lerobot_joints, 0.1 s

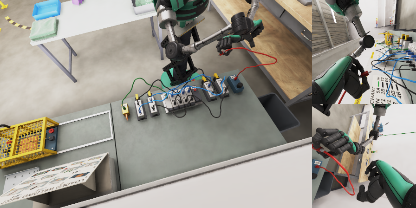R joints 61 31 -27 93 93 -88 -89, 525 -83 424, 57 36 -74, -53 85 1, 22, tips 17 21 107, 17 72 108, 6 44 74, -10 40 66, -21 39 59. L joints 71 33 -88 99 0 26 18, 426 -154 317, 45 -83 -33, 66 56 -51, 1, tips 19 -34 106, 19 -57 107, 7 -44 63, -10 -42 56, -22 -41 51. Torso joints 370. Base. Camera 705 -821 992, -40 23 -89, 65 75 -9
{"right_j1.pos": 61.5, "right_j2.pos": 30.7, "right_j3.pos": -27.3, "right_j4.pos": 92.5, "right_j5.pos": 93.0, "right_j6.pos": -88.4, "right_j7.pos": -88.5, "right_grip.pos": 23, "right_thumb_x.pos": 16.8, "right_thumb_y.pos": 21.0, "right_thumb_z.pos": 106.9, "right_index_x.pos": 16.5, "right_index_y.pos": 72.4, "right_index_z.pos": 107.8, "right_middle_x.pos": 6.0, "right_middle_y.pos": 43.6, "right_middle_z.pos": 74.3, "right_ring_x.pos": -10.3, "right_ring_y.pos": 40.2, "right_ring_z.pos": 65.8, "right_little_x.pos": -21.4, "right_little_y.pos": 38.7, "right_little_z.pos": 59.2, "left_j1.pos": 71.3, "left_j2.pos": 32.7, "left_j3.pos": -88.3, "left_j4.pos": 99.1, "left_j5.pos": 0.3, "left_j6.pos": 26.2, "left_j7.pos": 17.7, "left_grip.pos": 2, "left_thumb_x.pos": 18.6, "left_thumb_y.pos": -34.1, "left_thumb_z.pos": 105.9, "left_index_x.pos": 18.6, "left_index_y.pos": -56.7, "left_index_z.pos": 106.9, "left_middle_x.pos": 6.6, "left_middle_y.pos": -44.4, "left_middle_z.pos": 63.0, "left_ring_x.pos": -10.3, "left_ring_y.pos": -41.9, "left_ring_z.pos": 56.3, "left_little_x.pos": -21.7, "left_little_y.pos": -41.2, "left_little_z.pos": 51.2, "t1.pos": 370.3, "forward.pos": 0.0, "left.pos": 0.0, "turn_left.pos": 0.0}

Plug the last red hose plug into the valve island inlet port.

{"right_j1.pos": 62.0, "right_j2.pos": 31.4, "right_j3.pos": -26.5, "right_j4.pos": 93.7, "right_j5.pos": 93.9, "right_j6.pos": -89.4, "right_j7.pos": -87.3, "right_grip.pos": 23, "right_thumb_x.pos": 16.7, "right_thumb_y.pos": 20.8, "right_thumb_z.pos": 107.0, "right_index_x.pos": 17.1, "right_index_y.pos": 72.7, "right_index_z.pos": 107.6, "right_middle_x.pos": 6.1, "right_middle_y.pos": 44.1, "right_middle_z.pos": 73.9, "right_ring_x.pos": -10.3, "right_ring_y.pos": 40.3, "right_ring_z.pos": 66.0, "right_little_x.pos": -21.2, "right_little_y.pos": 38.7, "right_little_z.pos": 59.3, "left_j1.pos": 71.4, "left_j2.pos": 32.7, "left_j3.pos": -88.3, "left_j4.pos": 99.1, "left_j5.pos": 0.3, "left_j6.pos": 26.2, "left_j7.pos": 17.7, "left_grip.pos": 0, "left_thumb_x.pos": 20.0, "left_thumb_y.pos": -49.5, "left_thumb_z.pos": 96.4, "left_index_x.pos": 21.9, "left_index_y.pos": -43.0, "left_index_z.pos": 99.3, "left_middle_x.pos": 6.6, "left_middle_y.pos": -44.5, "left_middle_z.pos": 63.0, "left_ring_x.pos": -10.5, "left_ring_y.pos": -42.1, "left_ring_z.pos": 56.2, "left_little_x.pos": -20.9, "left_little_y.pos": -40.4, "left_little_z.pos": 51.7, "t1.pos": 370.3, "forward.pos": -0.1, "left.pos": 0.1, "turn_left.pos": 0.0}
